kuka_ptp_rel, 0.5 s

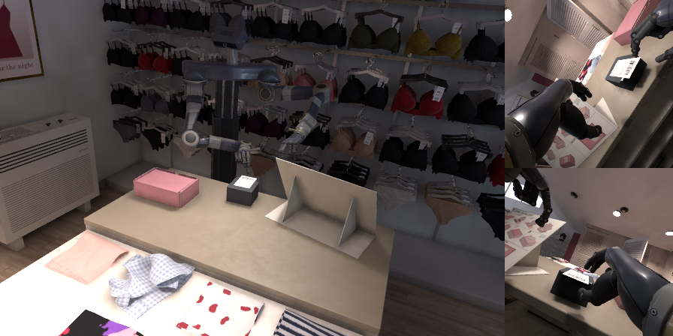R joints 6 42 -101 85 -49 -102 114, 511 18 97, 85 -6 -53, 49 -29 82, 42, tips 15 18 124, 24 75 125, 6 75 125, -10 40 66, -21 39 59. L joints 56 95 -106 87 -44 21 114, 604 184 172, 43 -13 -89, -45 83 -33, 63, tips 15 -8 125, 24 -86 125, 6 -86 125, -10 -40 66, -21 -39 59. Torso joints 616. Base. Camera 2050 -348 820, -88 22 -41, 21 97 7

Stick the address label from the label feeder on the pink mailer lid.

R: PTP_REL {A1 -2.28, A2 0.74, A3 3.61, A4 -7.59, A5 1.39, A6 4.79, A7 3.29}
R: GRIP(36.2)
R: SET_thumb({thumb_x 0.6, thumb_y 3.3, thumb_z 0.0})
R: SET_index({index_x -0.7, index_y -3.5, index_z 0.0})
R: SET_middle({middle_x 0.0, middle_y -1.0, middle_z 0.0})
L: PTP_REL {A1 0.00, A2 0.06, A3 -0.03, A4 0.07, A5 -0.01, A6 -0.06, A7 0.05}
L: GRIP(62.5)
